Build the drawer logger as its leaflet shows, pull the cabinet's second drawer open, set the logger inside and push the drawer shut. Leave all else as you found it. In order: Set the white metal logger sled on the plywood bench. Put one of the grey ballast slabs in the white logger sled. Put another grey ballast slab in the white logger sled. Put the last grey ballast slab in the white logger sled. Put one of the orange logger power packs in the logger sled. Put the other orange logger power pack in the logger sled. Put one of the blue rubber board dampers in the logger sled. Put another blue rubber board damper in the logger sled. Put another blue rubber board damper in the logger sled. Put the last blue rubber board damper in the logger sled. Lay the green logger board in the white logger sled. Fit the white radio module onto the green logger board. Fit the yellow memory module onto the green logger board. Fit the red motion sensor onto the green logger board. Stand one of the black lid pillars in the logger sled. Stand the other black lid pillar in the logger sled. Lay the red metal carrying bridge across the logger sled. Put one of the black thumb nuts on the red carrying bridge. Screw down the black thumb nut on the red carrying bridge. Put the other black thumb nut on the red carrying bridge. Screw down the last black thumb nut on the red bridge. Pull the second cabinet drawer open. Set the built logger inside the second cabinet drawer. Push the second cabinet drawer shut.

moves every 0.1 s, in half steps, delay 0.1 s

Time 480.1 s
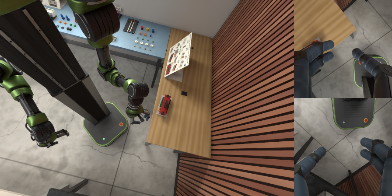C566 R385726270510599514570484569062t500460645i512539646m488539646e345640341 L516680293541589479420524446033t500525646i512476647m488476647e458671368

hold
hold
hold
hold
hold
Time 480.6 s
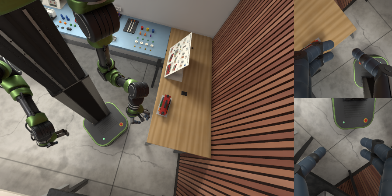C566 R386726270509599513570484569062t500460645i512539646m488539646e345640340 L516680293541589479420524445033t500525646i512476647m488476647e458671368

L500500500500498500500t500501500i500499500
L507508507500490503500t500509500i500491500m500491500
L519520518500476506500t500517500i500483500m500483500
L535536533499458510500t500520500i500480500m500480500
L549550545501442514500
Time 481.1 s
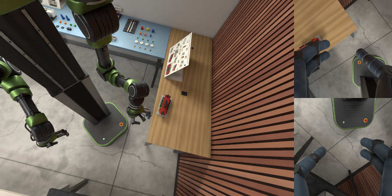C566 R385726270510599514570484569062t500460645i512539646m488539646e345640340 L518681295541590482424523440055t500537646i512465647m488465647e457671369

L560562556499428516500
L566570561499420518500
L571576565498416517500
L573576565497414519500
L574578568495414517500
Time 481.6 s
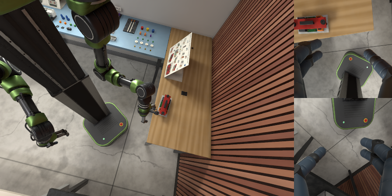C566 R385726270510599514570484569062t500460645i512539646m488539646e345640340 L530695306533594501461515409076t500547646i512454647m488455647e453670369

L575578569494414516500
L575580572492414514500
L577580573491412513500
L578580575491412513500
L578582575489412512500
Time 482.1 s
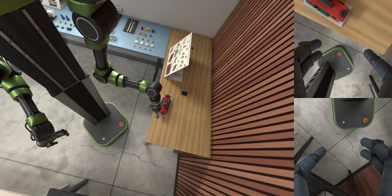C566 R385726270510599514570484569062t500460645i512539646m488539646e345640340 L546712322515598512524508403076t500547646i512454647m488455647e454671363

L578584575489412509500
L578584575488414508500
L581584577486414506500
L582584579485414505500
L577582576485418502500
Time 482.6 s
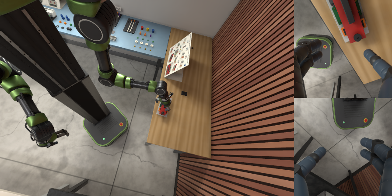C566 R385726270510599514570484569062t500460645i512539646m488539646e345640340 L560728336503600508570504429076t500547646i512454647m488455647e460672359

L569576569486426501500
L553564552489446498500
L537552534494464497500
L519534518497480497500
hold
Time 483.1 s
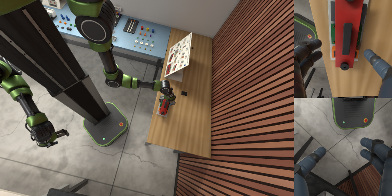C566 R385726270510599514570484569062t500460645i512539646m488539646e345640340 L572742347500600500594500465076t500547646i512454647m488455647e471672358

L501506501
hold
hold
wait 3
L500500497
hold
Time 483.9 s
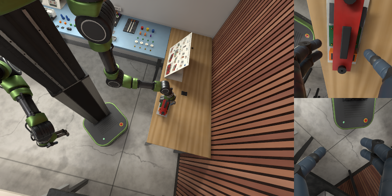C566 R385726270509599514570484569062t500460645i512539646m488539646e345640340 L572743348500600500594500466076t500547646i512454647m488455647e471672358

hold
hold
L506516511
L512532522
L514544526
L514548524500498500500
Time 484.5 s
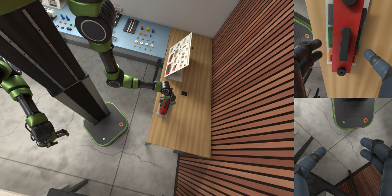C566 R385726270510599514570484569062t500460645i512539646m488539646e345640340 L573746349500600500594500466076t500547646i512454647m488455647e473672358

L508546515
L503544508
L500540503
L499536501
L499526501
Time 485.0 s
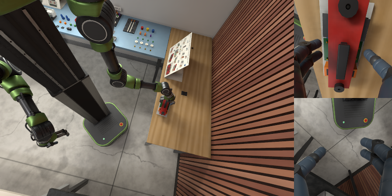C566 R385726270509599514570484569062t500460645i512539646m488539646e345640340 L575755352500600500594500467076t500547646i512454647m488455647e477671358

hold
hold
L499500499
hold
hold
L498500496
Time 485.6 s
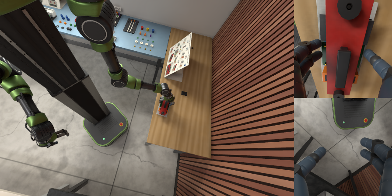C566 R385726270509599514570484569062t500460645i512539646m488539646e345640340 L575758352500600500594500467076t500547646i512454647m488455647e478671358

L497502494t500496500i500504500m500504500
Lt500488500i500511500m500512500
Li500512500
L499500499t500488500i500512500m500512500
Lt500499500i500500499m500503500
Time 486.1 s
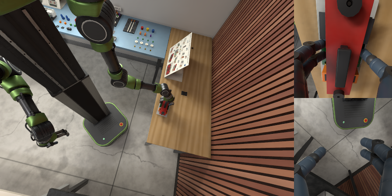C566 R385726270509599514570484569062t500460645i512539646m488539646e345640340 L575758351500600500594500467055t500537646i512464647m488466647e478671358

Lt500493499i500505499m500504499
Lt500494499i500506499m500504499
Lt500491498i500508499m500506499
Lt500491498i500509499m500506499
Lt500490498m500507499
Li500510499
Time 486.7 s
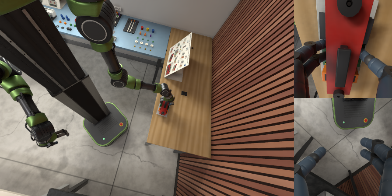C566 R385726270509599514570484569062t500460645i512539646m488539646e345640340 L575758351500600500594500467051t500534645i512464647m488468646e478671358

Lt500489498i500511498m500508498
hold
Lt500487497i500512498m500509498
Lt500486497i500513498m500510498
Lt500485497i500514498
Lm500511498
L499502499500500500500t500484496i500515497m500512497
Lt500483496i500516497m500513497
L499498499t500482496
L497496500t500481496i500517497m500514497
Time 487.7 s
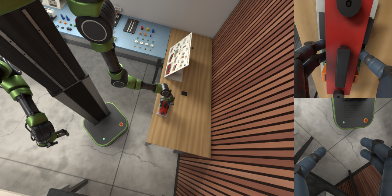C566 R385726270510599514570484569062t500460645i512539646m488539646e345640340 L575758351500600500594500467050t500534645i512464646m488469646e478671358

L499492499t500480495i500518497
L499490499m500515497
Lt500479494i500519496m500516496
Lt500478494i500520496
Lt500477494i500521496m500517496
Lt500476493i500522495m500518495
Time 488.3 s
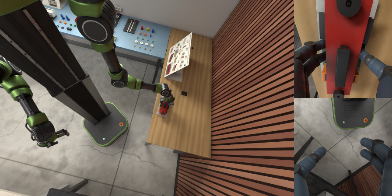C566 R386726270509599514570484569062t500460645i512539646m488539646e345640340 L575758351500600500594500467050t500534645i512464647m488469646e478671358

hold
hold
hold
hold
L499484499
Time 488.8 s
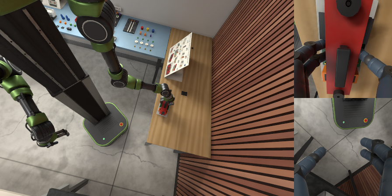C566 R386726270509599514570484569062t500460645i512539646m488539646e345640340 L575758351500600500594500467050t500533645i512464647m488469647e478671358

L497478500
L499474501
L500472500
Lt500475493i500522495m500519495
L499472499i500520495m500520495
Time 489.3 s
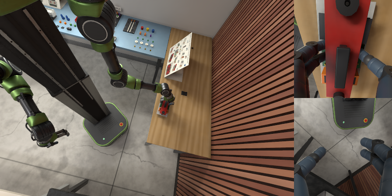C566 R386726270509599514570484569062t500460645i512539646m488539646e345640341 L575756351500600500594500467048t500533645i512467646m488469646e477671358

hold
L497480500
hold
hold
hold
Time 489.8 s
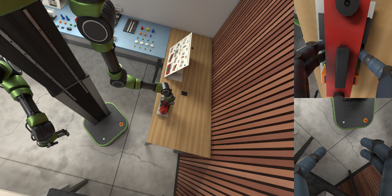C566 R386726270509599514570484569062t500460645i512539646m488539646e345640340 L575755351500600500594500467048t500533645i512468646m488469646e476671358

Lt500475492
hold
L497486500
hold
hold
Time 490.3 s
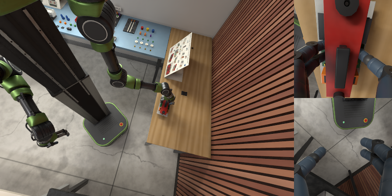C566 R386726270509599514570484569062t500460645i512539646m488539646e345640340 L575755351500600500594500467048t500532645i512468646m488468647e476671358

hold
hold
L496478499500502500500
L497466497500504500500
L495448493500508500500
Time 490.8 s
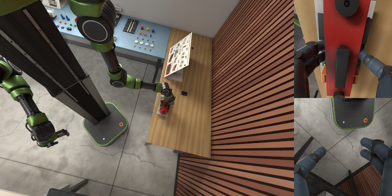C566 R386726270509599514570484569062t500460645i512539646m488539646e345640340 L575754351500600500594500466047t500532645i512468646m488468647e476672358

L495434487500510500500
L490418475500514500500
L487404464500516500500m500521494
L485390451500520500500i500520495m500521495
L483378441500524500500
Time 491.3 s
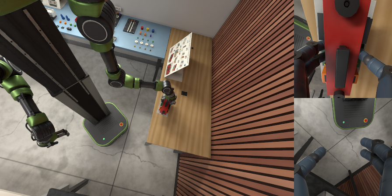C566 R386726270509599514570484569062t500460645i512539646m488539646e345640340 L574741347500600500591500459047t500533645i512468646m488468646e472672358

L480372433500526500500
L474372427500526500500
L474376422500526500500
L473380418500526500500
L475382415500526500500
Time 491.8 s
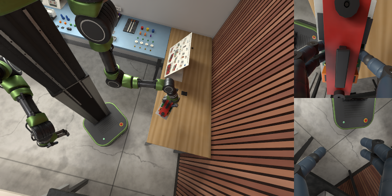C566 R386726270509599514570484569062t500460645i512539646m488539646e345640340 L570718333500600500582500443047t500533645i512469646m488468647e471672357

L475384412500526500500
L475384409499526501500
L474384408499526501500
L471384405499526501500
L469386404499526499500
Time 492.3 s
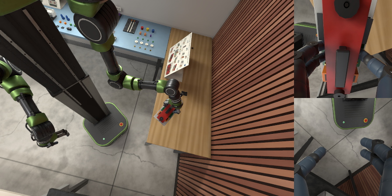C566 R386726270509599514570484569062t500460645i512539646m488539646e345640340 L566697316500600500571501429047t500533645i512469647m488468647e478671354

L468386402499526499500
L468388402500526500500m500521494
L468388402500526500500
L469388401500526500500
L470388399499526501500
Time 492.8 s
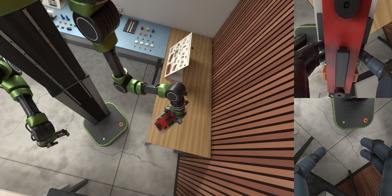C566 R386726270509599514570484569062t500460645i512539646m488539646e345640340 L560677296500600501557500418047t500532645i512469646m488468647e489668345

L472390398499526501500
L472392398499526501500
L470392399499526499500
L470392399499526499500
L469394401499526499500
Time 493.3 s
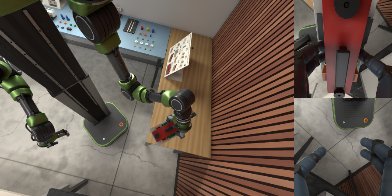C566 R386726270509599514570484569062t500460645i512539646m488539646e345640340 L555658276500600500541500409047t500532645i512469646m488469646e501661329

L468396399500526500500
L468398399500526500500
L470398396500526500500
L472398395499526499500
L473400396499526499500
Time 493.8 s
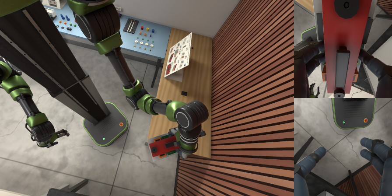C566 R386726270509599514570484569062t500460645i512539646m488539646e345640341 L550639255500600501523501403047t500532645i512469647m488468646e509648311

L472402398497526500500
L469402398499526501500
L466402398499526501500
L469410404499524499500
L472420412499522499500
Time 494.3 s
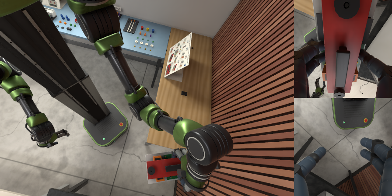C566 R386726270509599514570484569062t500460645i512539646m488539646e344640341 L545622233499600501505501400047t500533645i512470647m488468646e512631294

L476434426499518499500
L480442439499516499500
L485454454499512499500
L489462468
L491474483
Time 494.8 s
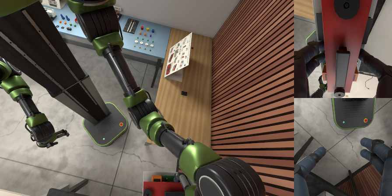C566 R385726270509599514570484569062t500460645i512539646m488539646e344639341 L541612219500600501493501400047t500533645i512470647m488468646e512619286

hold
hold
L497486503
hold
Lt500475492
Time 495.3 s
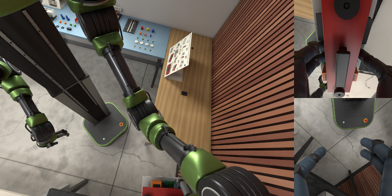C566 R386726270509599514570484569062t500460645i512539646m488539646e345639341 L541611217500600500493500400046t500532645i512470646m488469646e511618285

hold
hold
hold
hold
hold
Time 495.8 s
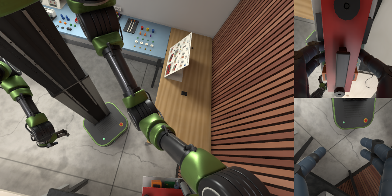C566 R386726270509599514570484569062t500460645i512539646m488539646e345639341 L541611217500600500493500400046t500532645i512470646m488469646e511618285

B499500497
B498501495
L496488504500502500500 B497501492
B497501490
B496501488
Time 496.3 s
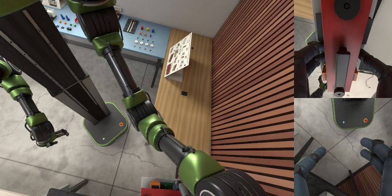C566 R384726271510599514571484568062t500460645i512539646m488539646e344639342 L539611216500600500491500400046t500532645i512470646m488469646e510618284

B495501486
B494501485
Lm500521495 B494501484
B494502483
B494502483
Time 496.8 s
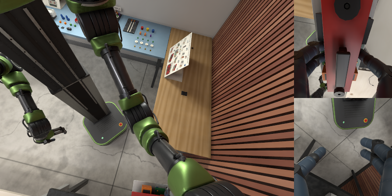C566 R379726275510599513575484564062t500460645i512539646m488539646e343639350 L530611211500600500485500401046t500532645i512471646m488468647e505618281

Lm500522494 B494502483
B495501484
B495501485
B495501486
B495501487
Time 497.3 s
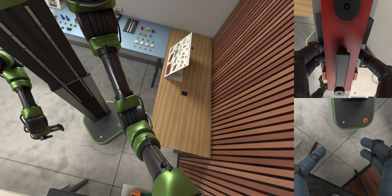C566 R375726280511599512579484560062t500460645i512539646m488539646e343639355 L522611208500600500479500402046t500532645i512471646m488468647e502618279

B497501490
B497501493
B498501495
L499488504
B500500498
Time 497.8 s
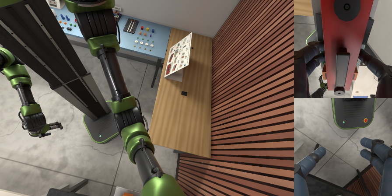C566 R372726283512599512581484557062t500460645i512539646m488539646e343639360 L517611205500600500476500403046t500532645i512471646m488468647e499618278

B499500497
B498500495
B497501492
B496501489
B496501487
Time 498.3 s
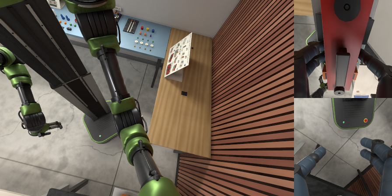C566 R370726284512599512582484555062t500460645i512539646m488539646e343639362 L514611204500600500474500403046t500532645i512471646m488468647e497618277

B495501486
B494501485
B494502484
B495502483
B494502483
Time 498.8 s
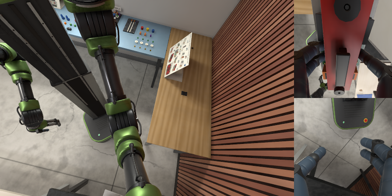C566 R366726290512599511585484550062t500460645i512539646m488539646e343639369 L505611201500600500468500405046t500532645i512471646m488468647e492618274

B494501484
B495501485
B495501486
B495501487
B496501490
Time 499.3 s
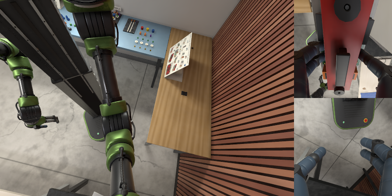C566 R362726295513599510588484546062t500460645i512539646m488539646e344639375 L495611199500600500463500407046t500532645i512471646m488468647e487618273

B498501492
B499501495
hold
B499500499
B499500497
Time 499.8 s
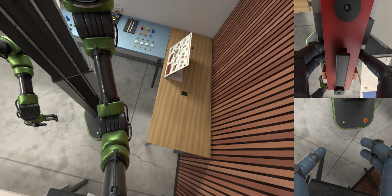C566 R361726297513599510588484544062t500460645i512539646m488539646e344640377 L492611198500600500461500408046t500532645i512471646m488468647e485618272

B498500494
B497501491
B496501489
B495501487
B495501485
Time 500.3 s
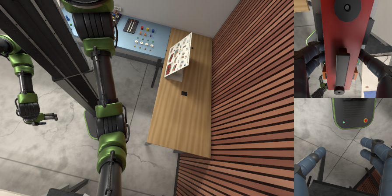C566 R359726299513599510590484541062t500460645i512539646m488539646e345639380 L488611197500600500459500409046t500532645i512471646m488468647e483618272

B494501484
B494502484
B494502483
B494502483
B494501484
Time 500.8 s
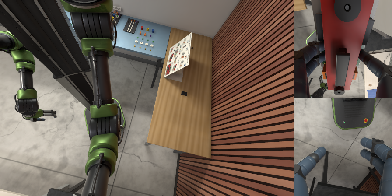C566 R356726306514599509592484535062t500460645i512539646m488539646e346639388 L477611196500600500453500412046t500532645i512471646m488468647e477618270

B495501485
B496501486
B496501488
B496501491
B497501493
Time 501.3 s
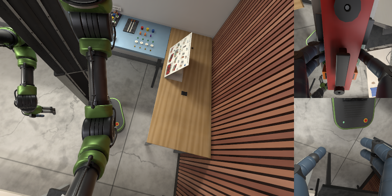C566 R353726311515599508594484531062t500460645i512539646m488539646e347640393 L469611195500600500449500414046t500532645i512471646m488468647e473618269

Lt500474492 B499500496
hold
B499500498
B498501496
B498501493
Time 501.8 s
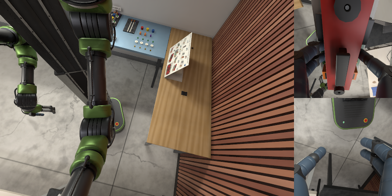C566 R352726313515599508594484529062t500460645i512539646m488539646e348640395 L467611195500600500447500415046t500532645i512471646m488468647e471618269

B497501491
B496501488
B495501487
B495501485
B494501484
